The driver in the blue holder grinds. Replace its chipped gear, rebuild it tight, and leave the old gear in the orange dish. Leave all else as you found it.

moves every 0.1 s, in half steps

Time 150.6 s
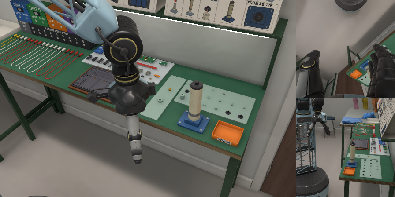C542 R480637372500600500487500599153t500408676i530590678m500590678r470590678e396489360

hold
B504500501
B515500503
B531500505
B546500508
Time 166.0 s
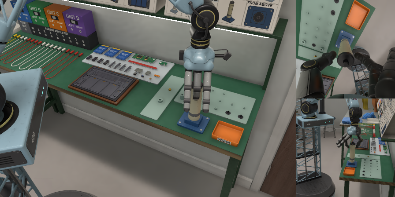C542 R532652432499600496477496403055t500460676i530625657m500538678r470624657e446507428

R501500498500610500500
R501502498499610502500
R500500500499608502500
R500502500500604500500
R498500499498594499500
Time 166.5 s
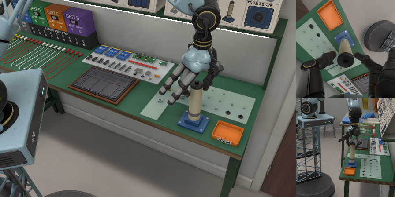C542 R532653432496600499407496462055t500460676i530625657m500538678r470624657e443512439

R499502497498566499500
R500500500500538500500
R501500498500516500500
hold
hold
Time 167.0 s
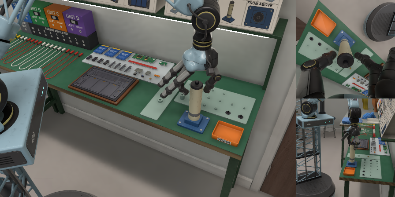C542 R532653432496600499401496487055t500460676i530625657m500538678r470624657e442515443

hold
hold
Rt500503500m500497500
Rt500507500m500493500
Rt500510500m500490500
Rt500503500m500496500
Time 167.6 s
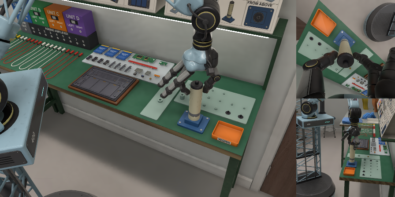C542 R532653432496600499401496486042t500465676i530625657m500531678r470624657e442515443

R500500500t500510498i500496504m500485496r500495504
R500500500500494500500t500519494i500493506m500471489r500493506
R500500500500474500500t500526491i500493506m500463484r500492506
R500498500500450500500i500492506m500465485r500492506
R500498500500422500500t500526491i500492506m500463485r500492506
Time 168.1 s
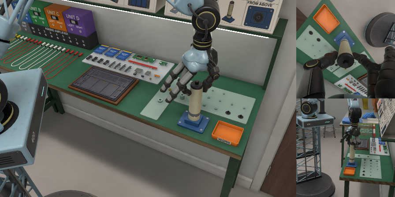C542 R532653432496600498407496464038t500467675i530616665m500528677r470615665e443514441

R500498500500402500500i500492506m500464485r500492505
R500498500500392500500t500525492i500492505m500465486r500492505
R498498499500390500500t500524492i500492505r500492505
R498498499500390500500i500494504m500466486r500492505
R498498499500392500500i500493504r500492505
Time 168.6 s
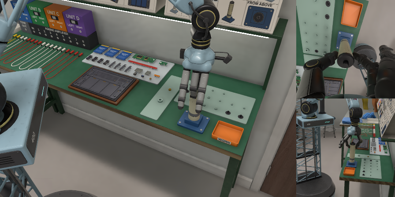C542 R532653432499600496474496403038t500468675i530605672m500529677r470602673e445508431

R498498499500392500500t500523493i500495502m500467487r500493503
R499498497499394502500i500498501
R499498497499394502500i500497501r500497501
R498498499502396501500i500496502r500498501
R499498497502396501500
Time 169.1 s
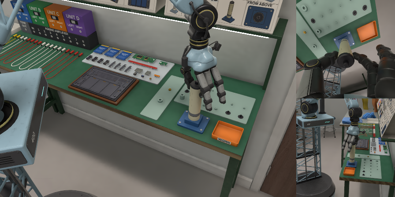C542 R532653432503600497562496422038t500468675i530598675m500529677r470596676e448504419

R499498497500396500500t500522493i500497501m500468488
R499498497500396500500
R499498497500396500500t500521493i500498501m500469488
R499498497500396500500
R499498497500396500500m500470488
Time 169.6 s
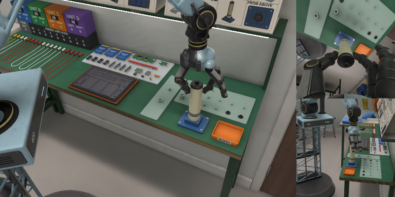C542 R532652432505600499600495501038t500468675i530595676m500529678r470595676e452501406

R499498497501396503500
R501498498501396503500
R501498498500396500500
R498498499500396500500
R500498500500396500500
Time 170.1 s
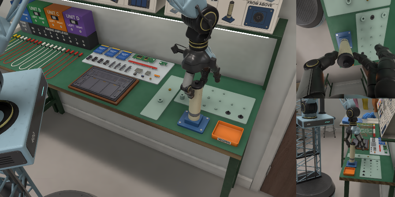C542 R532652432503600503560496580038t500468675i530595677m500529677r470595676e457502393

R501498498501396503500
R500498500500396500500
R500500500500396500500
R498498499500394500500
R500500500499394502500
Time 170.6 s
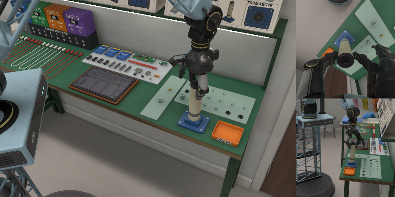C542 R532652432500600504472496596038t500468675i530595677m500529677r470595676e463505380

R500500500499396502500
R500500500500396500500
R500500500502396501500
R498498499500396500500
R498500499500396500500
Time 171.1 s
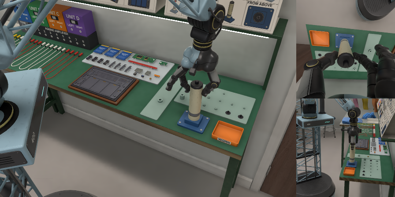C542 R532652432496600502407496537038t500468675i530595677m500529677r470595676e469510369

R498500499500396500500
R498500499500396500500
R498500499500402500500
R498500499500428500500
R498498499500460500500
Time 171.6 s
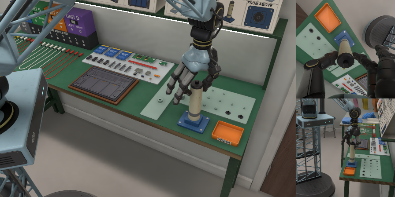C542 R532652432496600499408496461038t500468675i530595677m500529677r470595676e473516360

R498498499500484500500
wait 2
Rt500516495m500476492
R498500499t500505499m500492498
Rt500499500m500500501
Rm500501500
hold
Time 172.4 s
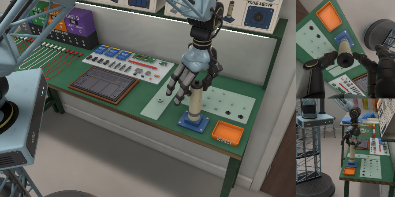C542 R532652432497600498409496458042t500465676i530595677m500530678r470595676e474517360

R500500500500506500500t500500499m500501500
R500500500500526500500t500498500m500503500
R500500500500550500500t500494500i500510495m500507500r500510495
R497500501500576500500t500494500i500517491r500517491
R498498499500594500500t500496500i500518489r500517490
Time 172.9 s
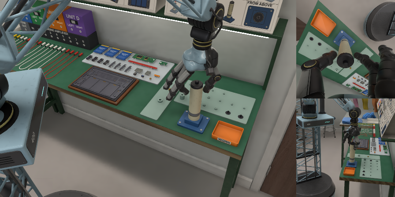C542 R532652432496600500400496496053t500460676i530607671m500537678r470607670e472515363

R500498500500604500500t500499500i500515490r500516489
R500498500500606500500i500512491r500514490
R499500502500606500500i500510492r500510492
R500500500500604500500i500507494r500506495
R500500500500604500500
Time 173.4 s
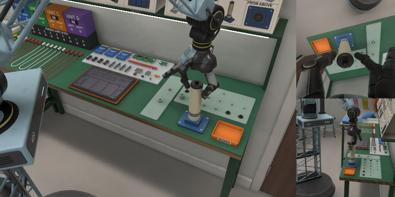C542 R532652432498600503437496577055t500460676i530623658m500538678r470623658e467508373

R500498500500604500500
R500498500500606500500
R500500500500606500500
R500500500500604500500
R498500499500604500500
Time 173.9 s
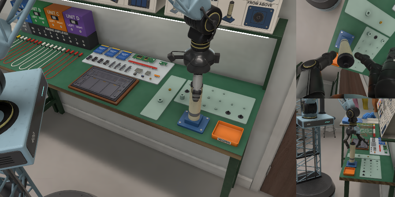C542 R532652432501600504524496597055t500460676i530624657m500538678r470624657e461503385

R500498500500604500500
R500500500498604499500
R500500500498604499500
R500500500500604500500
R500498500500604500500
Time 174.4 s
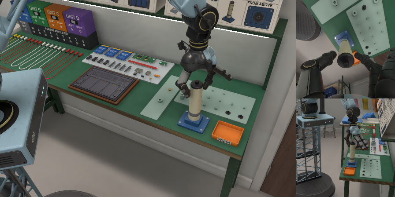C542 R532652432504600502592496540055t500460676i530624657m500538678r470624657e455501398

R500500500500604500500
R499500502498604499500
R500500500498606499500
R500500500500606500500
R501502498500604500500
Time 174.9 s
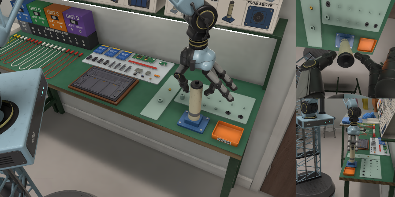C542 R532652432503600498587496451055t500460676i530624657m500538678r470624657e450502411

R500502500500604500500
R500500500498604499500
R500500500498604499500
R500500500498604499500
R498500499500604500500
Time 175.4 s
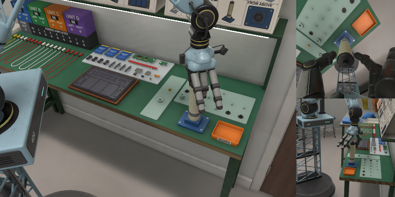C542 R532652432500600496513496401055t500460676i530624657m500538678r470624657e447505424

R500500500500606500500
R500500500500608500500
R500502500500608500500
R500500500500608500500
R501500498499608502500
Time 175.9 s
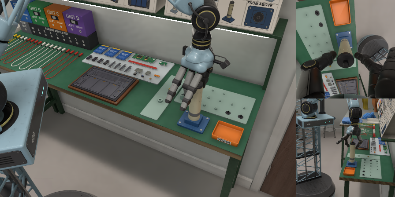C542 R532652432497600498427496431055t500460676i530624657m500538678r470624657e444510435

R500500500499604502500
R500502500500596500500
R498500499498568499500
R499500497498538499500
R501500498500514500500
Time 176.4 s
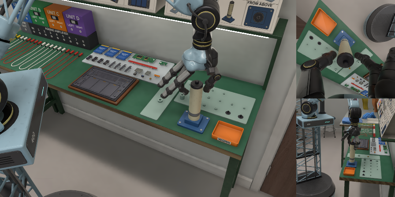C542 R532653432496600499401496486055t500460676i530624657m500538678r470624657e442515443

hold
hold
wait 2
R500500500t500503500m500497500
Rt500506500m500493500
Rt500510500m500490500
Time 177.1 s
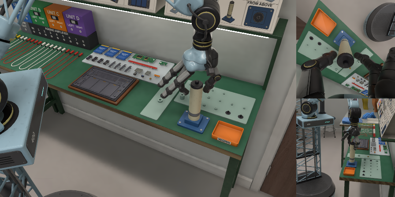C542 R532653432496600500401496486050t500462676i530624657m500535678r470624657e442515443

Rt500503500m500495499
R500500500t500510498i500497502m500485496r500495504
R500500500500496500500t500519494i500494505m500471489r500493506
R500500500500476500500t500526491i500493506m500463484r500492506
R500500500500450500500i500492506r500492506
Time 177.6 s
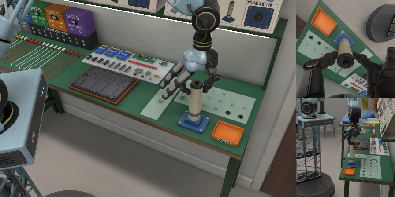C542 R532653432496600500402496480039t500467675i530619661m500529677r470618662e442514443

R500498500500422500500t500527491i500492506m500462484r500492506
R500498500500404500500i500492506r500492505
R500498500500396500500i500492505r500492505
R498498499500394500500i500492505r500492505
R498498499500394500500t500525491i500493504m500463484r500492505
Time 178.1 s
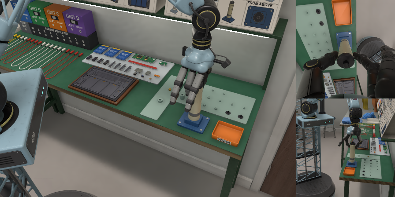C542 R532653432498600497446496416038t500468675i530607670m500529677r470606671e445509434

R498498499500394500500i500492504r500492505
R498498499500394500500
R498498499500394500500i500494503m500464485r500496502
R498498499500394500500i500494502
R498498499500396500500
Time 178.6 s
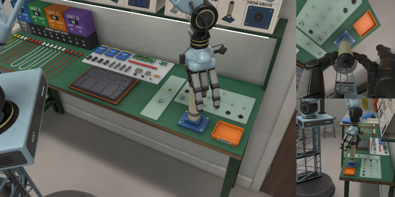C542 R532653432501600496536495407038t500468675i530597675m500529677r470597676e447505422

R500496500502396501500
R500496500502394501500m500463485r500499500
R500496500500394500500
R498496499500394500500
R500496500500396500500r500499500
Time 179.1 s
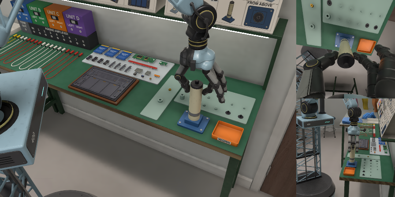C542 R532653432504600498596495472038t500468675i530594676m500529677r470596676e451502409

R500496500502398501500
R500496500502400501500
R500496500499400502500
R500494500500400500500t500524492m500464485
R500494500500398500500
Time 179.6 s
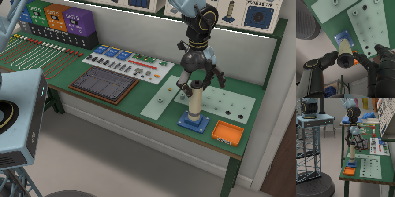C542 R532652432504600502582496557038t500468675i530594676m500529677r470595676e455501397

R498494499502398501500
R498496499499398502500
R498494499499396502500t500524492m500465486
R498494499500394500500m500466486
R498494499502394501500
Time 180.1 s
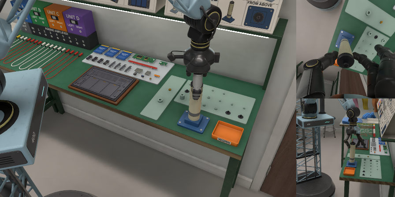C542 R532652432501600504506496600038t500468675i530594676m500529677r470595676e461504384

R498494499502396501500t500523492
R498494499500396500500
R498494499500394500500
R498494499500394500500
R498494499500394500500
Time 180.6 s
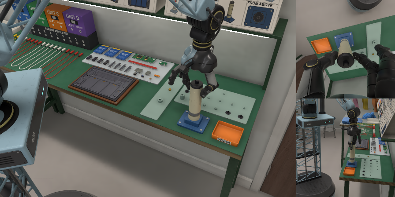C542 R532652432497600503424496564038t500467675i530594676m500529677r470595676e467509372

R498492499500394500500
R497492501500394500500
R500490500500400500500
R500490500500408500500
R500488500500428500500
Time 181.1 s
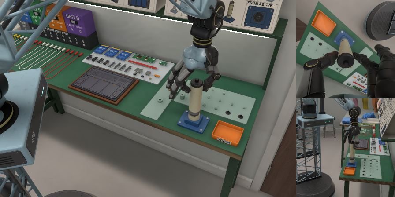C542 R532650432496600500402496481038t500467675i530594676m500529677r470595676e471514362

R498490499500454500500
R500496500500478500500
R500498500
hold
hold
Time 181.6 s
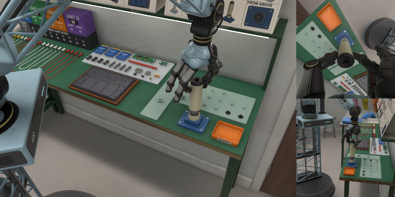C542 R532649432497600499408496460038t500467675i530594676m500529677r470595676e472515360

R500486500
R500468500
R498438499
R498414499
R500392500m500467487e460462487
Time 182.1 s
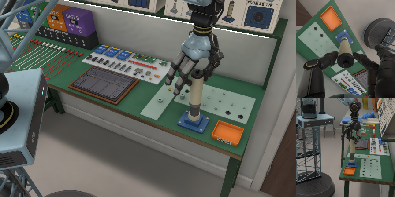C542 R532638432497600499408497460038t500467675i530594676m500529677r470595676e467510359

R500386500499500502500
R495400502
R483426506499502502500
R458462516499506502500
R431492523500510500500
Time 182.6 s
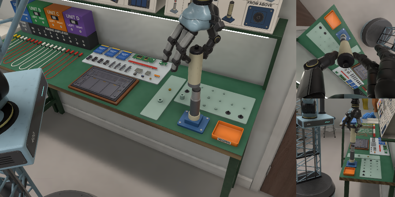C542 R528617433496600499408496462038t500468675i530594676m500529677r470595676e457501358

R408526529500514500500
R396550533500516500500
R397572534499514502500
R404582532501514503500
R412592529502512501500
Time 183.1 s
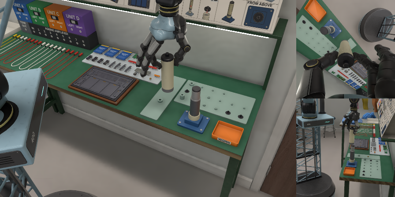C542 R504630441496600499404496474038t500468675i530594676m500529677r470595676e451496364

R417600527500512500500
R432608521500508500500
R449608515502506501500
R468598505502504501500
R483580500
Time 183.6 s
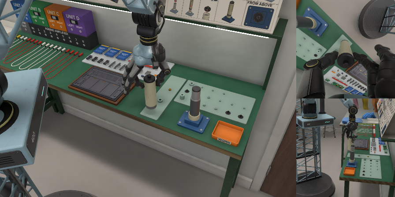C542 R489657446496600500402496481038t500468675i530594676m500529677r470595676e460502375

R493556502
R499536502500500500500
R501518498
R501508498
R500502500
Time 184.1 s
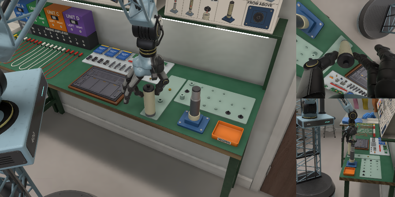C542 R488666446496600499402496481038t500468675i530594676m500529677r470595676e464506379

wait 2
Rt500512497m500482495
Rt500500499m500499500
Rt500499500m500501500
hold
Rt500499500
R500498500i500502499m500501500r500502499
R500488500t500495500i500506498m500505500r500505497
R501472498t500492500i500517491m500508500r500517491
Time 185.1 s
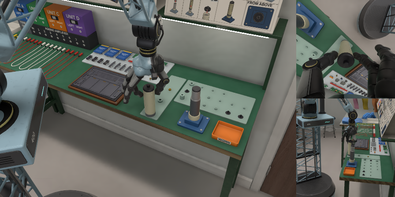C542 R488665446496600499402496481045t500464675i530596675m500533678r470597675e464506379

R503442499500502500500t500494500i500518490r500520488
R505414498500504500500t500497500i500516490m500503500r500516490
R514390497500512500500i500513491r500513491
R528382493500522500500i500511492r500509493
R550386487499538502500r500506495
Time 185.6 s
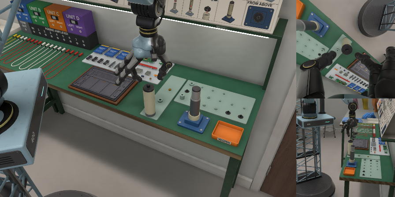C542 R491643445497600500401497489057t500459675i530621661m500539678r470622659e451496372

R572398480499554502500i500504497
R594426471499574502500r500505496
R607458466500586500500
R614500464500592500500i500501499r500503497
R614534464500590500500
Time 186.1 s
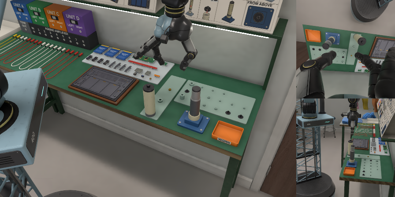C542 R514628438496600502413496550057t500459675i530623658m500539678r470625657e448493370

R601568470500578500500
R582592475499564497500
R554610482499544497500i500502498
R530614488499526497500
R514606492
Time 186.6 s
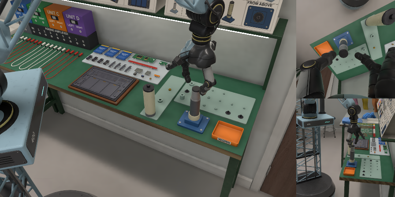C542 R532650433497600503448495585057t500459675i530623659m500539678r470625656e465507375

R504588495
R499564497
R497542501501500498500
R498522499
R498512499
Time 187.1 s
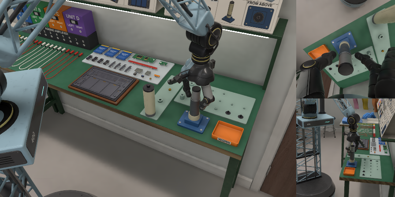C542 R532665432498600503449496586057t500459675i530623659m500539678r470625656e472514377

hold
hold
hold
R500500500t500501500i500502498m500499500
Rt500504500m500495500
Rt500508500m500492500
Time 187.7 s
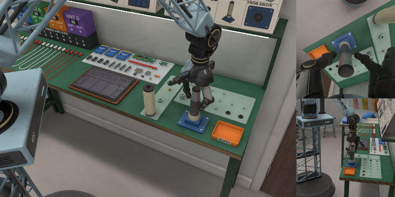C542 R532666432498600504449496586052t500461675i530622660m500536678r470625656e472514377

Rt500510500m500489500
Rt500511500m500489500
Rt500501500m500497499r500499501
Rt500509498i500500499m500486496r500495504
Rt500518494i500497503m500472489r500493506
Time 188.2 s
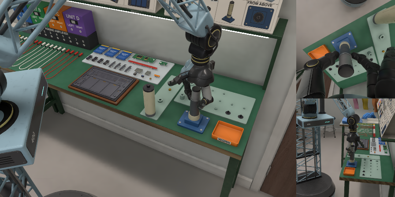C542 R532666432498600504449496586034t500469675i530620661m500525677r470622659e472514377

R500488500t500525490i500494505m500464483r500493506
R500474500i500493505m500466484r500492506
R500446500t500527490i500493505m500464483r500492506
R498426499t500526491i500494504m500463483r500492506
R501416498500502500500i500493505r500492505
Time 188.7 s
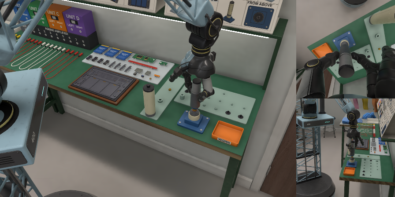C542 R532655432498600504449496586031t500471675i530610668m500525677r470611668e468509376

R504424501500504500500i500492505r500492505
R525446507500516500500i500495503r500492505
R549470516500532500500i500499501r500492505
R581496524500552500500i500498501r500494503
R601516532500566500500
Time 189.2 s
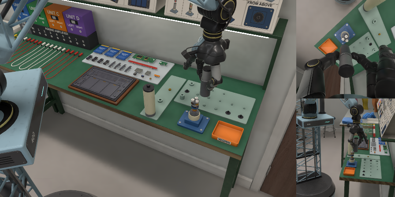C542 R543646435499600504474496596031t500471675i530604673m500525677r470599675e466508378

R611536533500572500500i500500499
R611548535500572500500i500499500r500497501
R608560532501570498500i500497501
R601568532499566497500i500494503r500497501
R586582526499556497500
